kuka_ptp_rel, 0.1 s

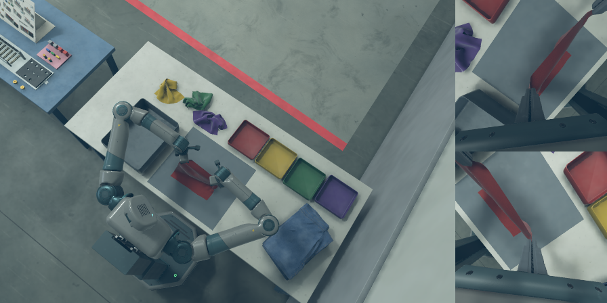R joints 101 41 -92 125 98 -87 37, 495 -157 1010, 4 5 -100, 72 -69 -1, 2. L joints 108 32 -100 121 102 -80 44, 491 99 1011, 1 -2 -100, -69 -73 1, 2. Torso joints 687. Base. Camera 52 -410 2976, 30 16 -94, 59 -81 5

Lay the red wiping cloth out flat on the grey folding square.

R: PTP_REL {A1 -1.34, A2 -0.33, A3 -0.32, A4 -1.62, A5 -1.60, A6 1.10, A7 -1.29}
R: GRIP(1.7)
L: PTP_REL {A1 -1.24, A2 -0.12, A3 -0.75, A4 -1.74, A5 -1.23, A6 0.61, A7 -1.50}
L: GRIP(4.2)
